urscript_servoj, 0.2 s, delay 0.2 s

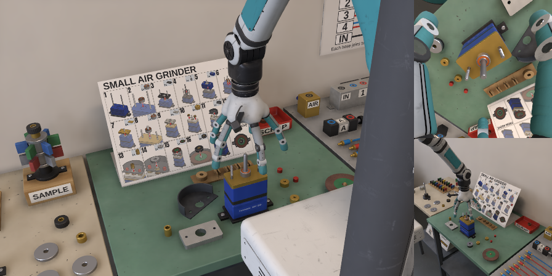R joints -4 26 117 0 36 5, 524 29 193, 1 0 -100, 100 -2 1, 158, tips 0 -89 147, 86 -28 146, 52 72 147, -52 72 147, -86 -28 147. Torso joints 830. Base. Camera -272 417 775, 80 -29 -53, -37 -93 -5
servoj([-0.0617, 0.4549, 2.0494, -0.0058, 0.6292, 0.0857])
rq_move(0)
set_thumb([0.000, -0.089, 0.147])
set_index([0.086, -0.028, 0.146])
set_middle([0.052, 0.072, 0.147])
set_ring([-0.052, 0.072, 0.147])
set_little([-0.086, -0.028, 0.147])
set_torso([0.830])
set_base([0.000, 0.000, 0.0000])

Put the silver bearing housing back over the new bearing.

servoj([-0.0943, 0.4452, 2.0560, -0.0063, 0.6324, 0.1187])
rq_move(9)
set_thumb([0.000, -0.079, 0.146])
set_index([0.081, -0.026, 0.146])
set_middle([0.050, 0.068, 0.147])
set_ring([-0.050, 0.068, 0.147])
set_little([-0.081, -0.026, 0.147])
set_base([0.000, 0.000, -0.0005])
